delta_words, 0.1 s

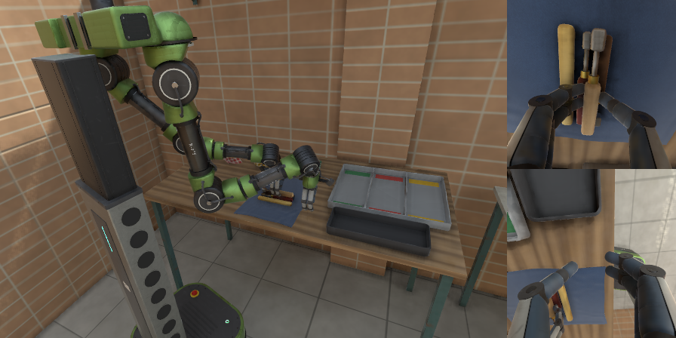R 171 659 922, 0 100 0, -43 0 -90, 39, tips 0 -29 146, 12 28 146, -12 27 146. L 60 733 1141, 0 100 0, 43 0 90, 17, tips 0 17 145, 12 -17 146, -12 -17 146. Base. Camera 771, -4 47 88, 100 8 0

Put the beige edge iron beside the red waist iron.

R right 0 open 1t500500500i500500500m500500500 L down 2 tipaway 0 close 15t500487495i500513495m500513495
